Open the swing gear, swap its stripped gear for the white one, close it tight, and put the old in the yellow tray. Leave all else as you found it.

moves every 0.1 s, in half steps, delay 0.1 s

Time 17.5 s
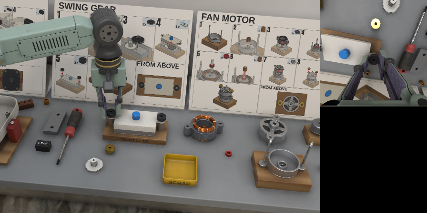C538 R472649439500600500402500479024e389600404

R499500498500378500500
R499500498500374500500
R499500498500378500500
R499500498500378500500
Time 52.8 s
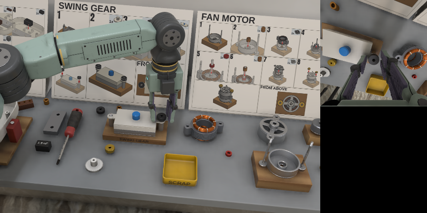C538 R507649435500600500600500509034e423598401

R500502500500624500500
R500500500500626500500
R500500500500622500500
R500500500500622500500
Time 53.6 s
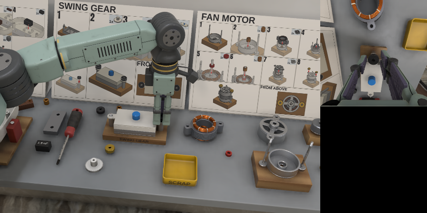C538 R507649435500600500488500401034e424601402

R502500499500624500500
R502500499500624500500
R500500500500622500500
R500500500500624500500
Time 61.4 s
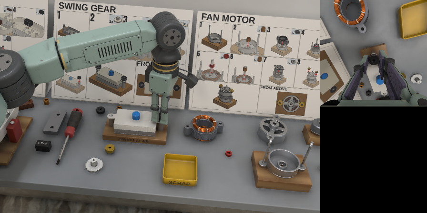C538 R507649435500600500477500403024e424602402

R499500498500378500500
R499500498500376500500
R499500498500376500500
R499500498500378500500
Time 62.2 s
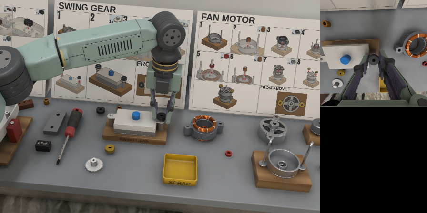C538 R507649436500600500600500499024e424599401

R502500499500378500500
R502500499502378499500
R500500500502378499500
R500500500500386500514
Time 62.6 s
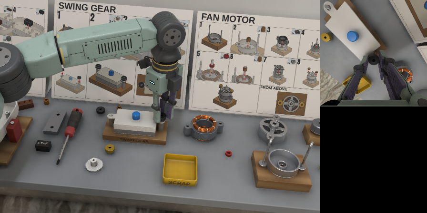C538 R507649435500600500562500578024e424597401

R500500500500426500510
R500500500502468499500
hold
hold
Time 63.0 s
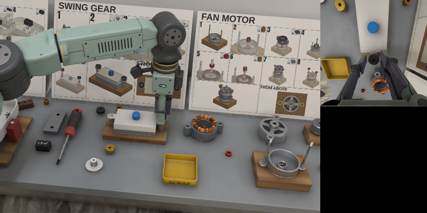C538 R507649435500600500511500599034e424595400

hold
hold
R500500500498550501500
R500500500498600501500
R500502500500622500500
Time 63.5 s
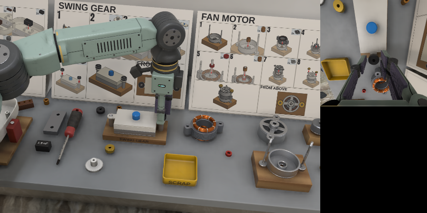C538 R507648435500600500524500597034e424596401

R500500500500622500500
R500500500500620500500
R500500500500622500500
R500500500500624500500
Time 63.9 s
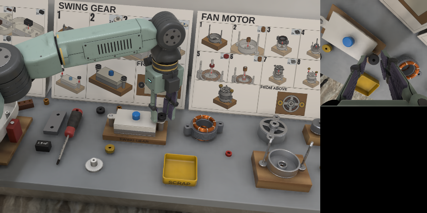C538 R507649435500600500590500543034e424598401

R500500500500622500500
R500500500500624500500
R500500500500624500500
R500500500500624500500
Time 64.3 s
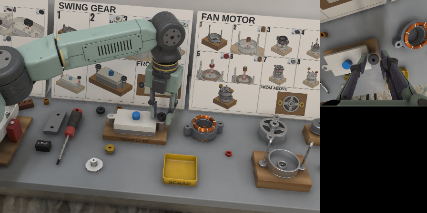C538 R507649435500600500590500456034e424600402

R500500500500624500500
R500500500500622500500
R500500500500624500500
R500500500500624500500
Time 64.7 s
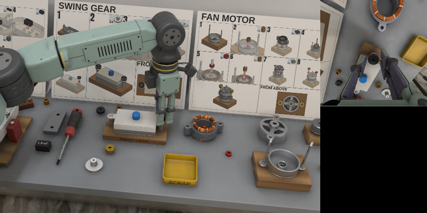C538 R507649435500600500522500403034e424601402

R500500500500622500500
R500500500500622500500
R500500500500624500500
R500500500500624500500
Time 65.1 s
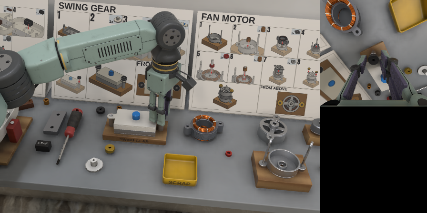C538 R507648435500600500438500422034e424602402

R500502500500624500500
R500502500500624500500
R500500500500622500500
R500498500500624500500
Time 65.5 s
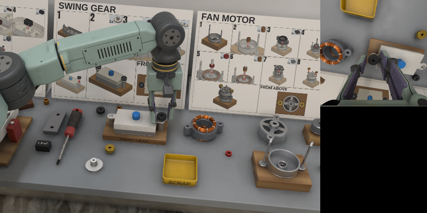C538 R507649435500600500400500500034e424603402

R500498500500614500481
R500500500500574500500
R500500500500522500500
R500500500500456500500
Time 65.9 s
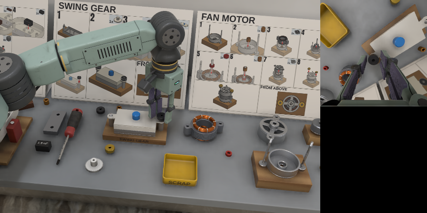C538 R507648435500600500428500569031e424604402

R500500500500404500500e503502501
R500500500500382500500
R500500500500378500500
R500500500500374500500
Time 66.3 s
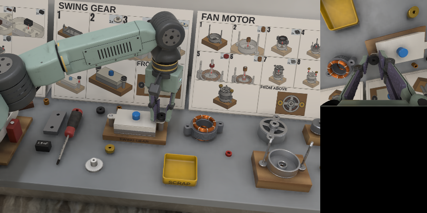C538 R507648435500600500403500523024e424604402

R500500500500378500500
R500500500500376500500
R500500500500376500500
R500500500500376500500
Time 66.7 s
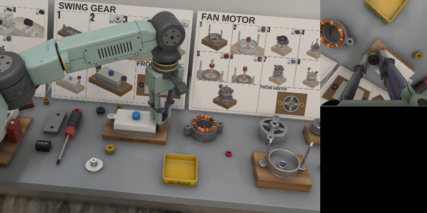C538 R507648435500600500422500437024e424603402

R498500501500374500500
R500500500500378500500
R500500500500374500500e500500500
R499500498500378500500
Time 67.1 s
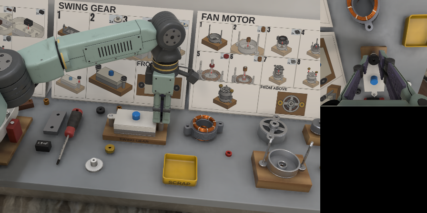C538 R507648435500600500501500400024e424601402

R499500498500378500500
R499500498500376500500
R499500498500378500500
R499500498500378500500
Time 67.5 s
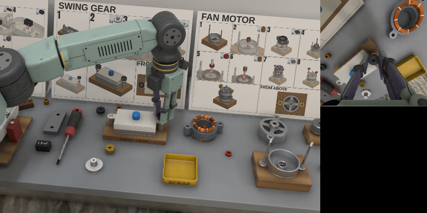C538 R507648436500600500579500438024e424600402

R499500498500378500500
R499500498500378500500
R499500498500376500500
R502500499500376500500
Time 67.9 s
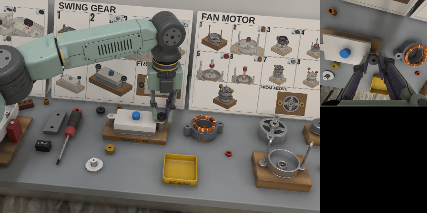C538 R507648436500600500597500523024e424599401

R502500499500376500500
R502500499502378499500
R500500500502386499514
R500500500502426499510
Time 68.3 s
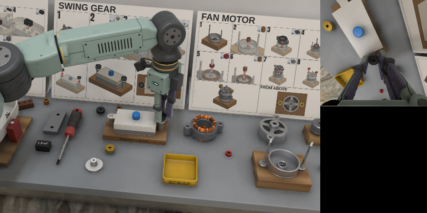C538 R507648435500600500543500590024e424596401

R500500500502470499500
R500500500500494500500
hold
hold
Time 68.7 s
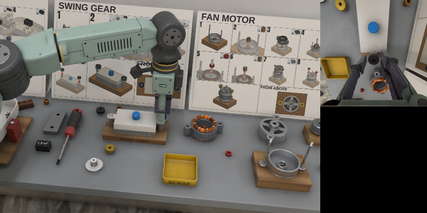C538 R507648435500600500511500599034e424595400

hold
hold
R500500500500550500500
R500500500500600500500
R500500500500622500500
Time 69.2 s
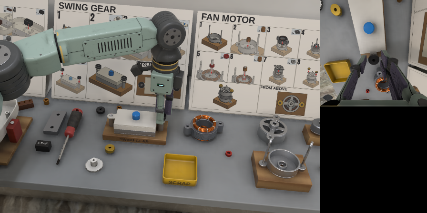C538 R507648435500600500535500594034e424596400

R500500500500620500500
R500500500500626500500
R500500500500624500500
R500500500500624500500
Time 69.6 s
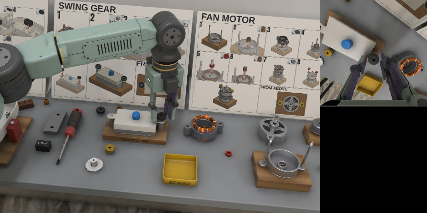C538 R507648435500600500594500533034e424598401

R500500500500624500500
R500500500500624500500
R500500500500624500500
R500500500500624500500
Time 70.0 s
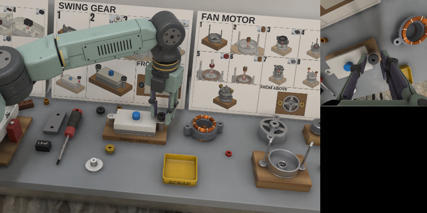C538 R507648435500600500585500447034e424599402

R500500500500624500500
R500500500500622500500
R500500500500624500500
R500500500500624500500
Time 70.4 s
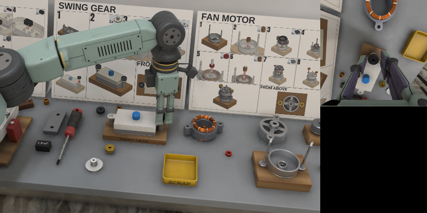C538 R507648435500600500512500401034e424601402

R500500500500624500500
R500500500500624500500
R500500500500626500500
R500502500500622500500
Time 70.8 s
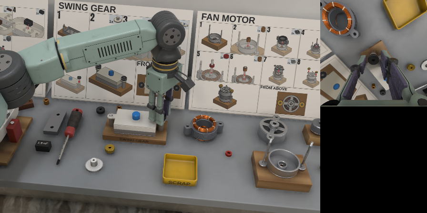C538 R507648435500600500429500429034e424602402

R500502500500622500500
R500500500500624500500
R500500500500622500500
R500500500500624500500
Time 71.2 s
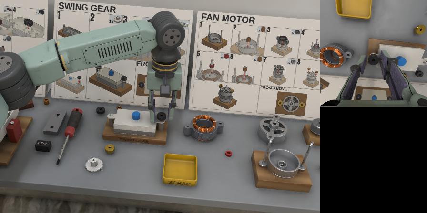C538 R507648435500600500401500510034e424603402

R500500500500616500481
R500500500500578500500
R500500500500526500500
R500500500500458500500
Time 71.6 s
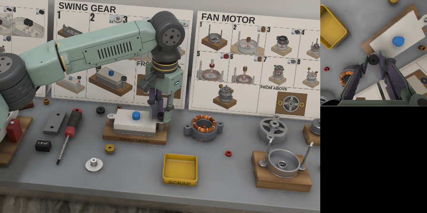C538 R507648435500600500428500570025e424604402

R500500500500404500500e500502500
R500500500500382500500
R500500500500376500500
R500500500500378500500
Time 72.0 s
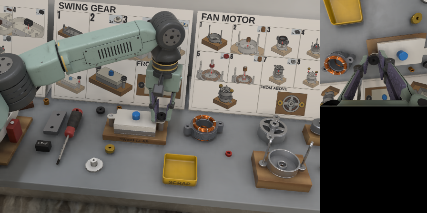C538 R507648435500600500401500510024e424604402

R500500500500376500500
R500500500500376500500
R500500500500376500500
R500500500500376500500
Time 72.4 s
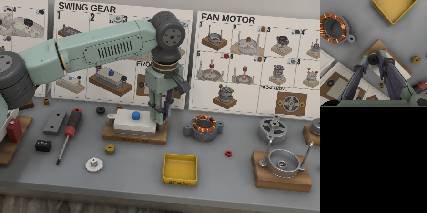C538 R507648435500600500429500429024e424603402

R500500500500376500500
R500500500500374500500e500498500
R500500500500378500500
R499500498500376500500
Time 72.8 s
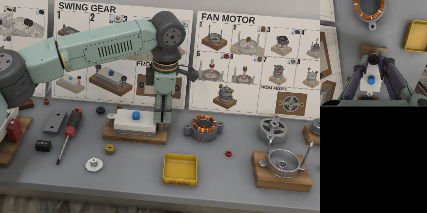C538 R507648436500600500511500401024e424602402

R499500498500374500500
R499500498500378500500
R499500498500378500500
R499500498500376500500
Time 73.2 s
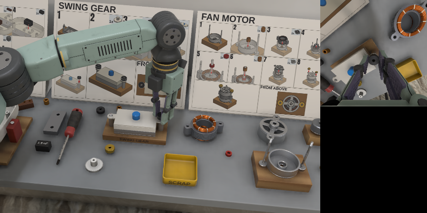C538 R507648436500600500585500447024e424600402

R500500500500376500500
R500500500500376500500
R500500500500374500500e500498500
R500500500500376500500
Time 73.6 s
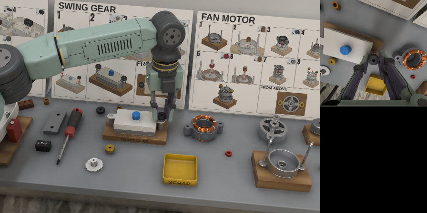C538 R507648435500600500594500533024e424598401

R500498500500376500500
R500496500500376500500
R500494500500382500500
R500494500500424500500
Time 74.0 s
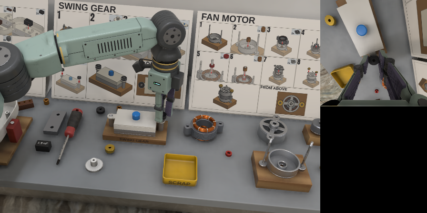C538 R507648435500600500532500595024e424597401

hold
hold
hold
R500492500
R499484494500504500500
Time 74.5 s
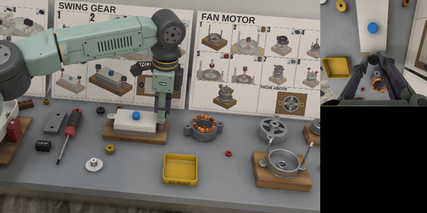C538 R507647436500600500511500599024e424596401

R486480471500528500500
R473484444500554500500
R461490423500568500500
R454504411498572501500
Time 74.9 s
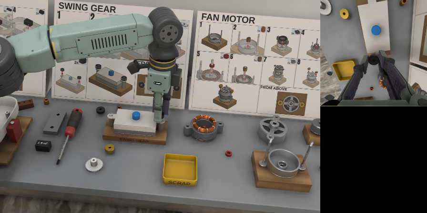C538 R504644430500600501530499595024e419593401

R462536425498570501500
R475568448498572501500
R488580475497572502500
R495572491498564501500
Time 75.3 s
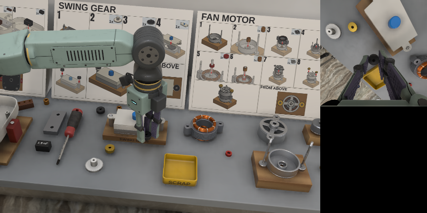C538 R496651415500600501574499567024e407596404

R499552498500542500500
R500528500
R500514500
R500508500
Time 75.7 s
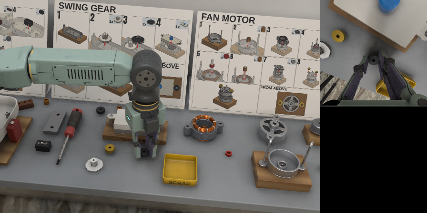C538 R496662413500600500591500541024e406602405

R500506500
R500504500500500500514
R500500500500500500513
R500500500
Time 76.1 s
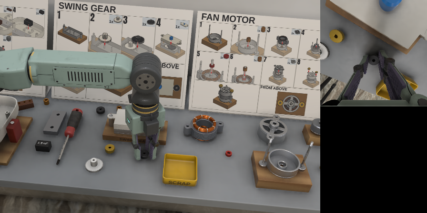C538 R496663413500600501591500542025e406603405

hold
hold
hold
hold
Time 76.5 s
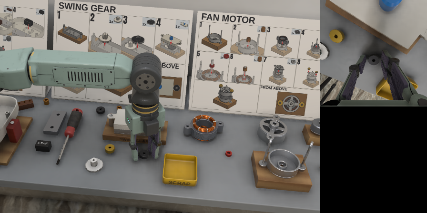C538 R496663413500600501591500542038e406603405

hold
hold
R500488500
R500474500500502500504e502496499
R500454500500512500500
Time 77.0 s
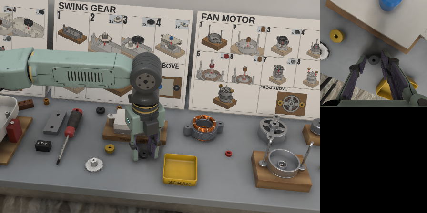C538 R496663413500600500591500542037e406602405

R501436502500522500500
R499418505500528500497
R495418515500528500500
R486438545500528500500
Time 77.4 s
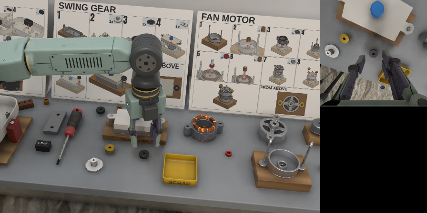C538 R496650414500600501596500529041e406598404

R480466574498528501500
R476490587498528501500
R478502582500528500500
R481510564503526501500
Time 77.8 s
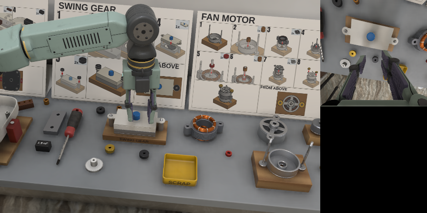C538 R492641427500600499600500509038e406595404

R489514541503524501500
R496512521503516501500
R499504505500506500500
hold
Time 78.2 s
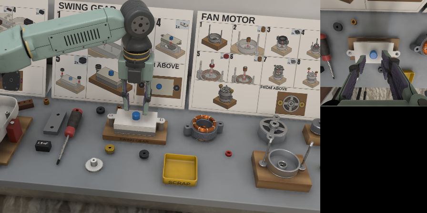C538 R489643437500600500600500492038e407597404

hold
R501512502
R501524502
R500530500
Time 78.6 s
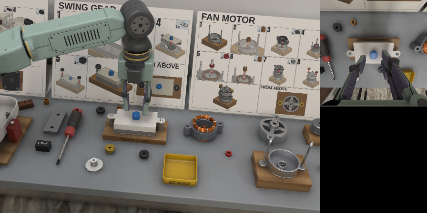C538 R489643437500600500600500492038e407598404

R500526500
R500518500
R498510501
R498504501
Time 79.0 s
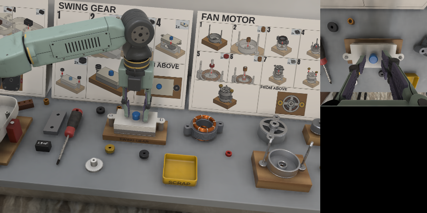C538 R490649437500600500600500492038e406600405

hold
R502500499502500499475
hold
hold
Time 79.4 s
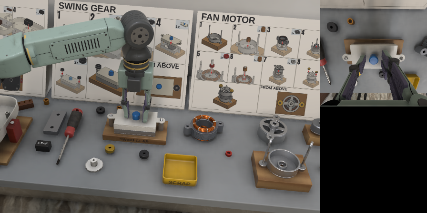C538 R489649437500600500600500492037e406601405

hold
hold
hold
hold
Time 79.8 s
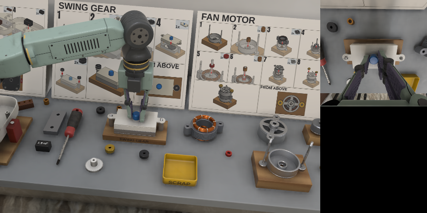C538 R489649437500600501600500492020e405601405

hold
R500494500
R500486500500500500504
R500476500
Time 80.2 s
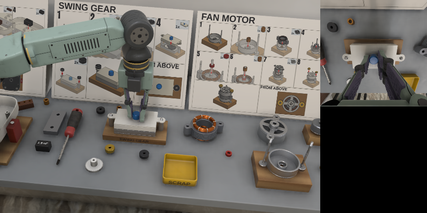C538 R489649437500600501600500492020e405600405

R500468500
R500466500
R503466505
R513472527
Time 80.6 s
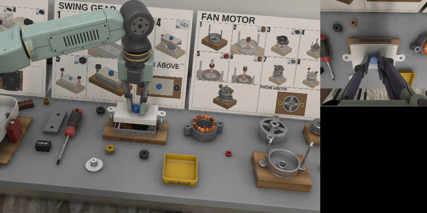C538 R489642437500600501600500492020e406597404

R525484552
R536496574
R541508583
R532540564503500501500
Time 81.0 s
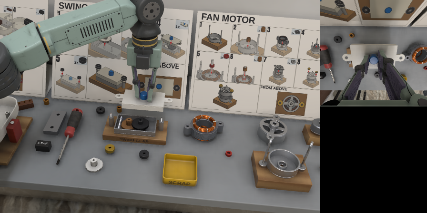C538 R495639449500600499600500492020e418596402

R521572541
R509578523
R502568508
R501548502
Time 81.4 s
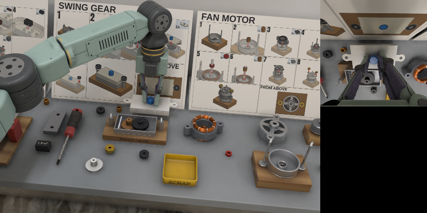C538 R499652457500600500600500492020e429603401

R500530500
R500516500
R500510500
hold
